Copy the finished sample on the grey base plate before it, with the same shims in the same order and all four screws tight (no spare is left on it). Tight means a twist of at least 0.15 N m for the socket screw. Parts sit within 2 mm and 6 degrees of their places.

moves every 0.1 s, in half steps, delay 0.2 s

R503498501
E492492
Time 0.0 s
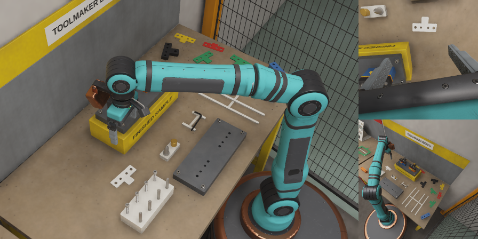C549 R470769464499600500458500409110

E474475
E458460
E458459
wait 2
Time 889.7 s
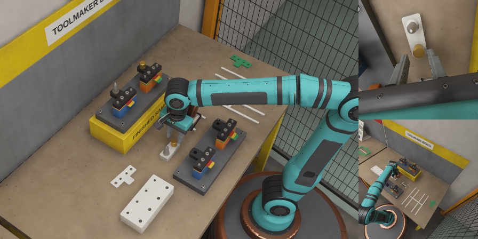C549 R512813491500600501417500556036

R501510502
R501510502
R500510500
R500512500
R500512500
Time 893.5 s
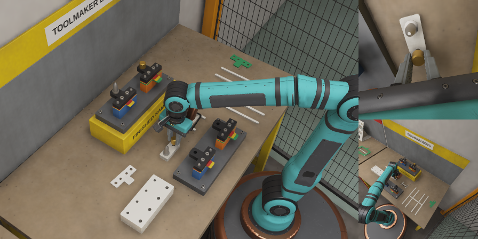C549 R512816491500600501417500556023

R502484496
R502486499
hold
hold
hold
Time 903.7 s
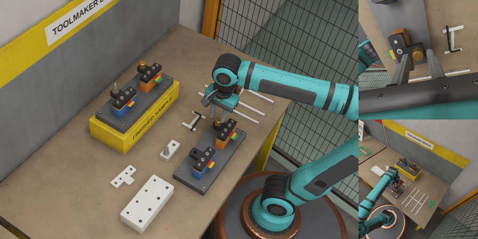C549 R548793500500600501417499556033

R399504450
R398504448
R397506451
R405518455
R414532461
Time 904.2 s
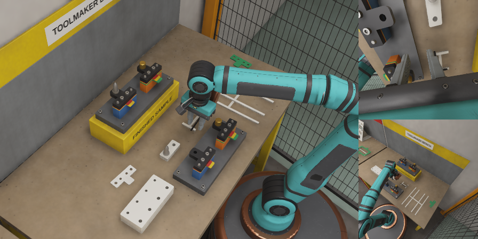C549 R527793490501600501417500556033

R433544468
R448550477
R464548486
R474542491
R483530492
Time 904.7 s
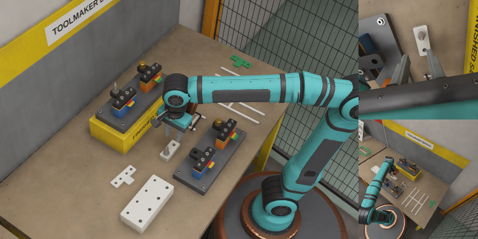C549 R509801482501600501417500555033

R488520493
hold
hold
hold
hold
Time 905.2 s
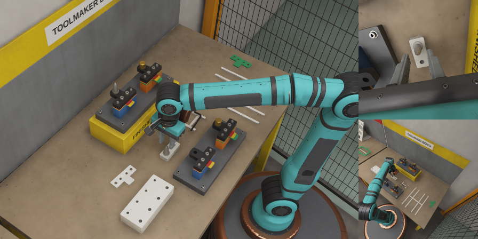C549 R505808480500600501417500556033

hold
hold
R503498501
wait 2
R503500501500500500494
R504504499
R504508499
R504512499
R503512501
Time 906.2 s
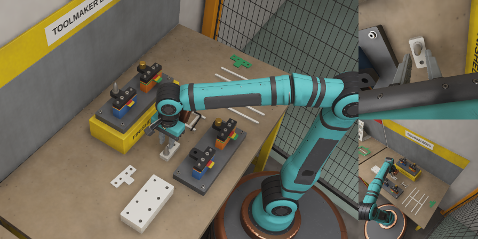C549 R505808481500600501417500556027

R503512501
R503510501
R503512501
R502512499
R502512499
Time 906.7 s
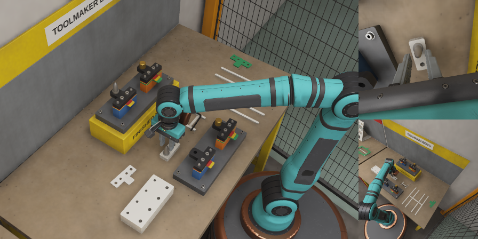C549 R505811481500600501417500556027

R502512499
R503512501
R503512501
R503512501
R502512499
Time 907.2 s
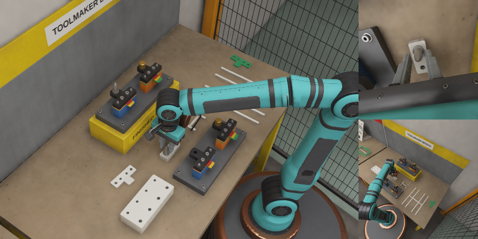C549 R505815481500600501417500556027

R502512499
R502512499
R502512499
R502510499
hold
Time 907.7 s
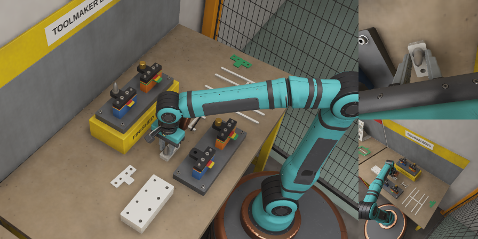C549 R505818480500600501417500556027

R500500500
hold
hold
R503498501500500500473
hold
hold
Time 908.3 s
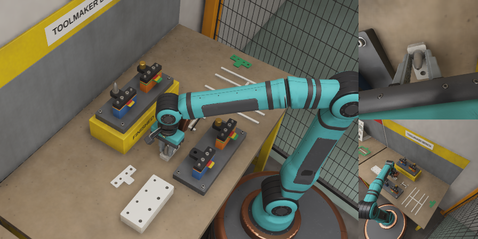C549 R505819480500600501417500556027

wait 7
R502494499
R503490501
R503486501
R503486501
R502486499
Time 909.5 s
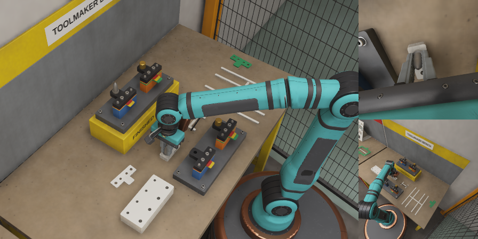C549 R505819480500600501417500556015

R502484499
R502484499
R504484499
R504484499
R503484501
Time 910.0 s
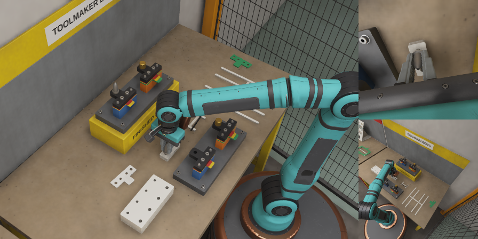C549 R505816480500600501417500556015

R500484500
R501486502
R501488502
hold
hold
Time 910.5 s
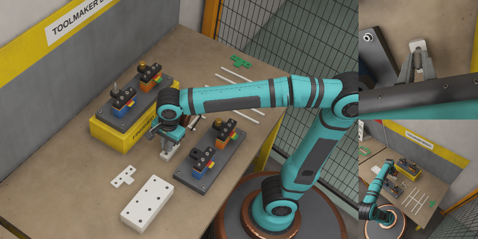C549 R506813480500600501417500556015

R502496499
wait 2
R503490498
R507478496
R513462491
R518450488
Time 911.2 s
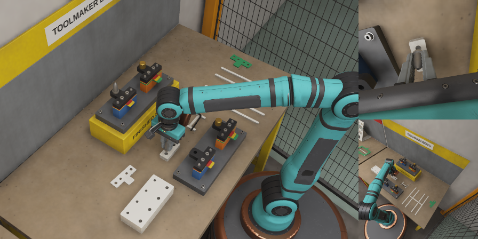C549 R506812480500600501417500556015

R523438487
R527430487
R537432483
R548442478
R559462473
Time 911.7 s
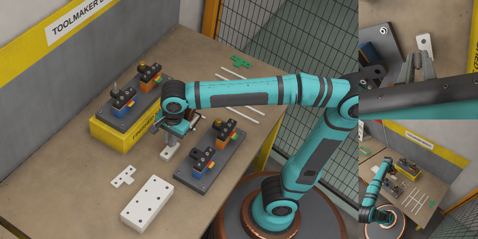C549 R509801478500600501417500556015

R568480469
R567492470
R560496472
R548502478
R535508484
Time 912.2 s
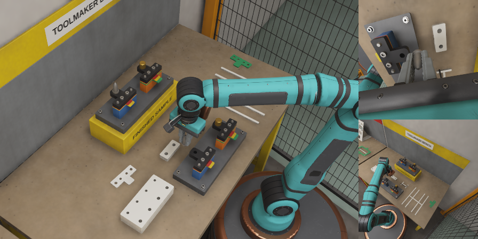C549 R521794472500600501417499556015

R522510490
R514508496
R508504497
hold
hold
